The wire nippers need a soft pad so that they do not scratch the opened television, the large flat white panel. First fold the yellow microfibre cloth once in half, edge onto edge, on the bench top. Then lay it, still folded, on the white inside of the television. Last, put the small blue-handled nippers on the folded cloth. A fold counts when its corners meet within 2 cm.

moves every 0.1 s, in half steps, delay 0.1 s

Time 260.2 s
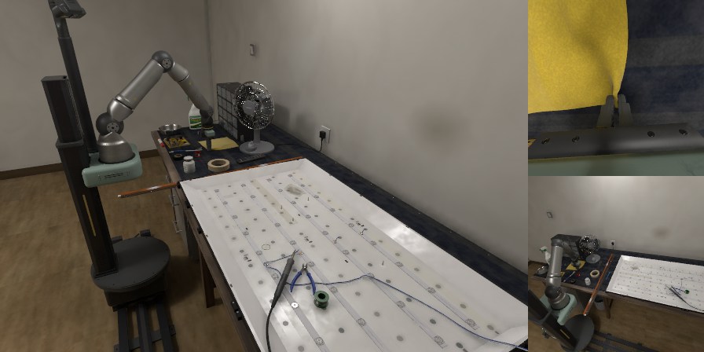C526 R420668684499600503545503411006e381540640

R487450524496494498500
R479454537496496498500
R474462551
R466472561
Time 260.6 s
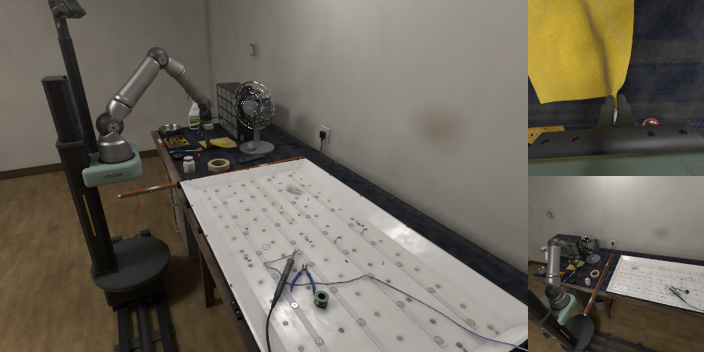C526 R417659689500600500548500412006e375536641

R464488567
R462502567
R466516563
R470524557
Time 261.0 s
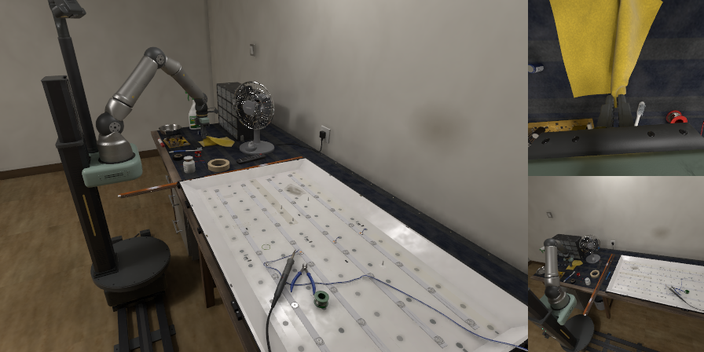C526 R409656703500600500548500412006e370537648

R476530545
R481530535
R487530526
R489532522502498500522
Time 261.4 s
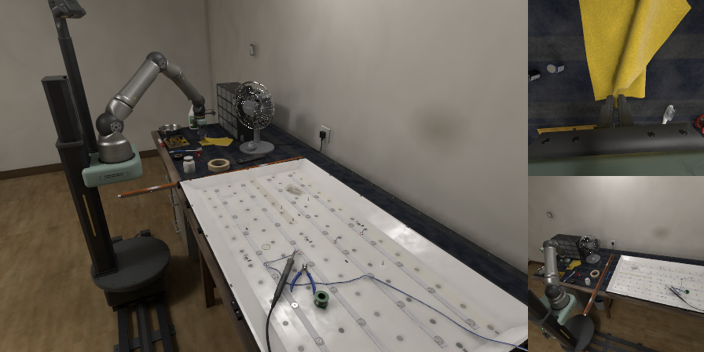C526 R404662714500600499548500412006e369543656

R494520512
R498506504500500500500
hold
hold
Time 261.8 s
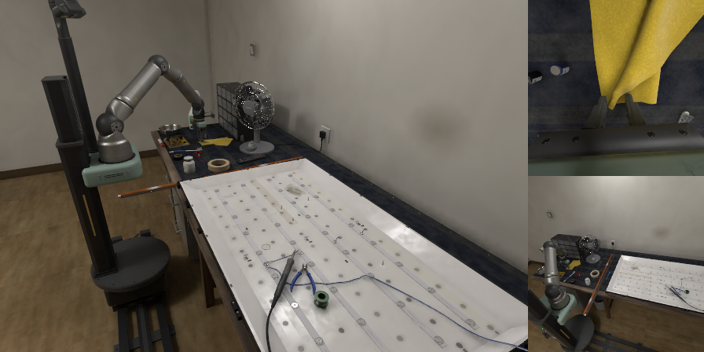C526 R402666717500600500549500413028e369546659

R500500498
hold
hold
R500494500
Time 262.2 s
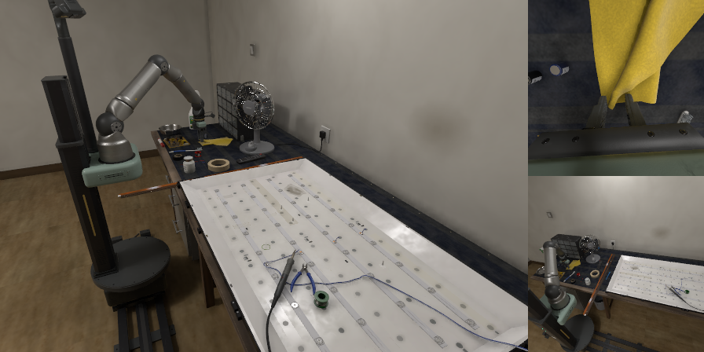C526 R402666717500600500549500413028e369546659

R500470502
R502444502500502500500
R520444495502510498500
R540456489504520496500
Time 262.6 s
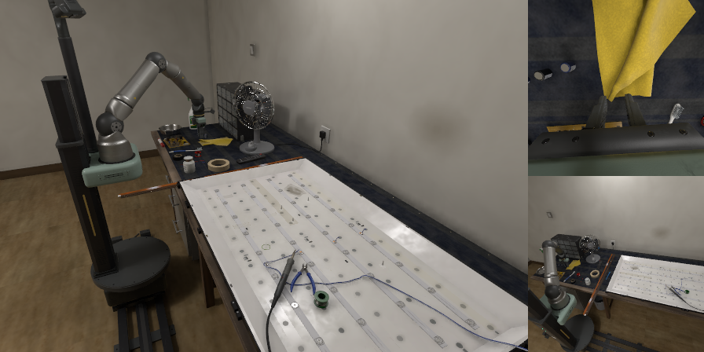C526 R403658717500600500547500412028e368543657

R557476482504528496500
R567492478504534496500
R571502475506536496500
R571502475506534494500
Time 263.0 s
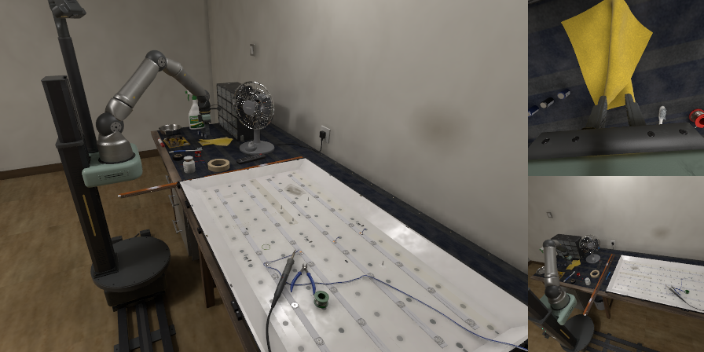C526 R416653712504600503526502403028e369540653

R571500473506534494500
R571500475506534494500
R571500473506534494500
R565500478506532496500
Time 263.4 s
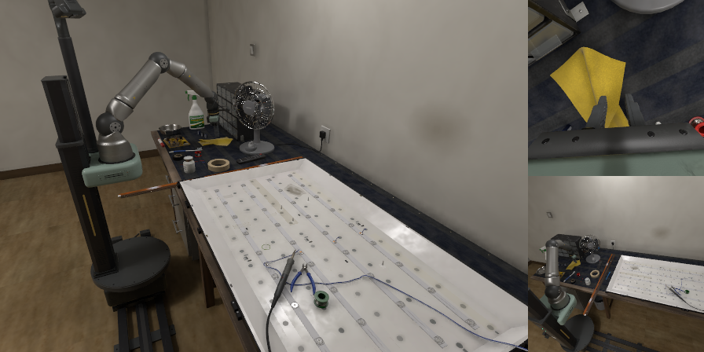C526 R432653707510599505500506400028e373542652

R551500482504526496500
R540500487502518496500
R520500493502510498500
hold
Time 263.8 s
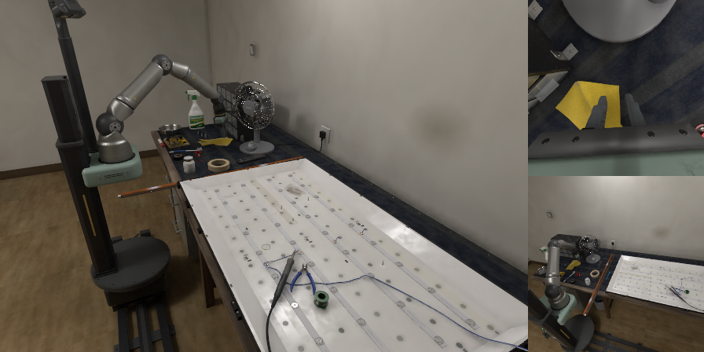C526 R442653703513599506483508402028e376545651

hold
hold
R500526508494500498500
R499552514490502496500
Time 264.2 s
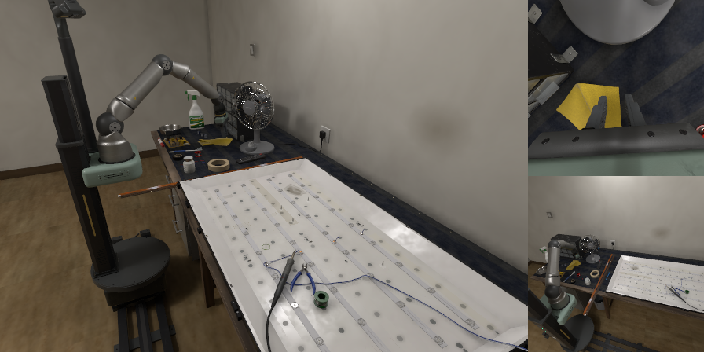C526 R442653703513599506482509402028e377545651

R497560514492502498500
R498550508496502498500
R500540504
R498530502500500500493
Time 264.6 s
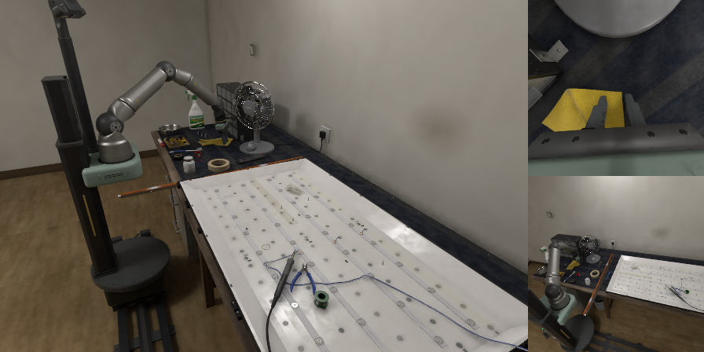C526 R442666705515599500480503402028e377553658

R500514502
R502508502500500500492
hold
R500506502500500500493
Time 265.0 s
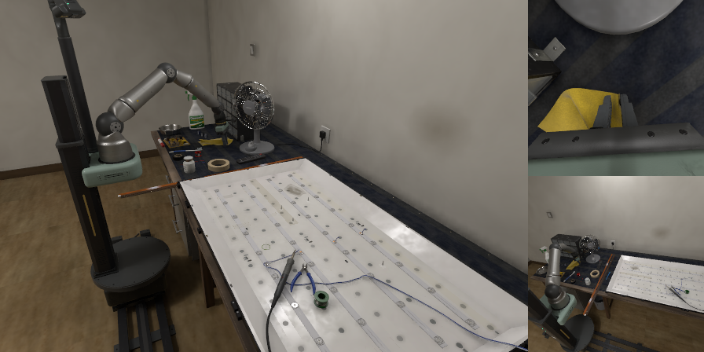C526 R442668706515599501480504402014e378555660

hold
R500508502
R500506502
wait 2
R500504502
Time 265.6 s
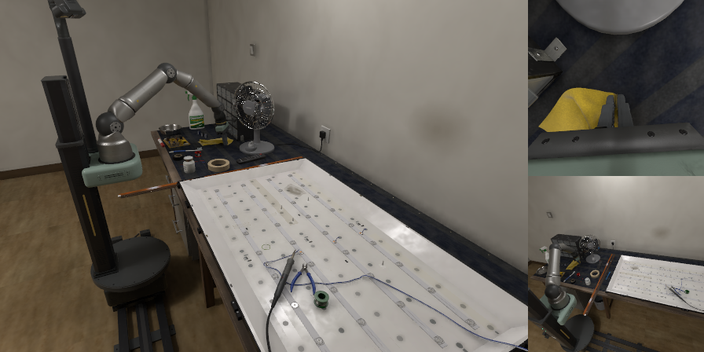C526 R442668706515599501480504402005e378555660

R500492506498496498500
R499468516494492498495
R497454526494486496500
R497460532496480492500
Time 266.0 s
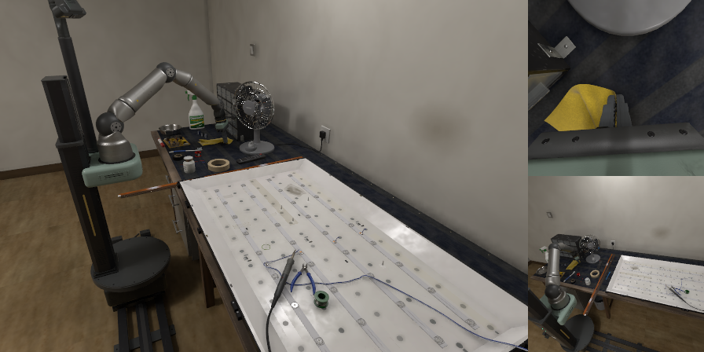C526 R442663709516599499485501401002e377555660

R495472540498474488500
R496478548499468486500
R494484554499466486500
R494492556502464488500
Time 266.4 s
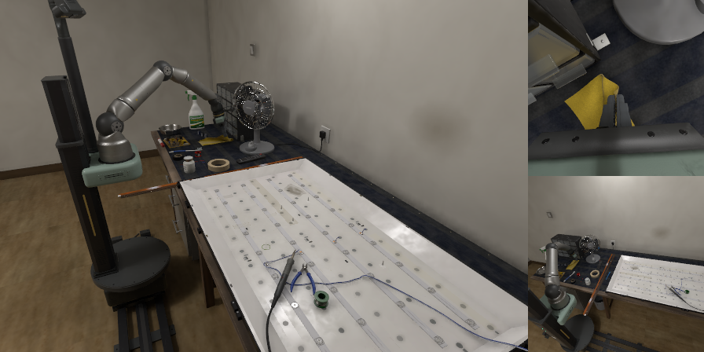C526 R441657718525597502506500400002e372553662

R494502558502464490500
R496512554502464492500
R496520550504468494500
R497520540504474494500
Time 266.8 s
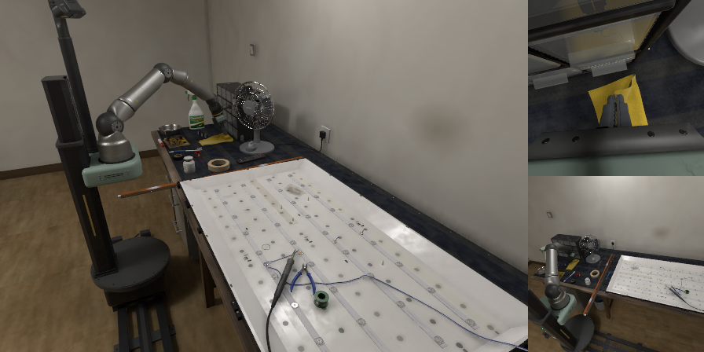C526 R440659731530595510533500406002e372556665

R495524534502478496500
R495530532500482498500
R499528522500486500524
R498514510
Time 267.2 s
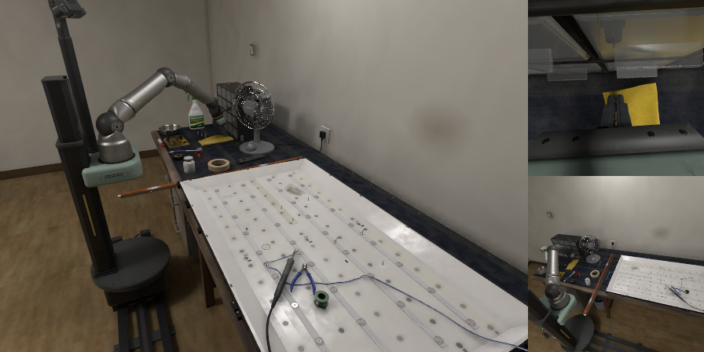C526 R439665738530594516547499412005e373562668

hold
hold
R502502506
R503502516
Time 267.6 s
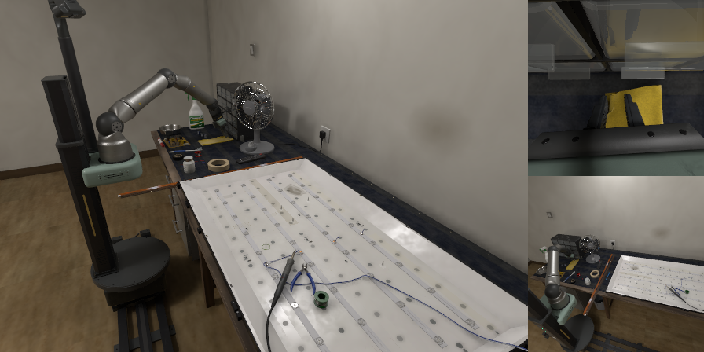C526 R439665739530594517549500413026e374563668

R499504522
R493506524
R493508522
R495508516
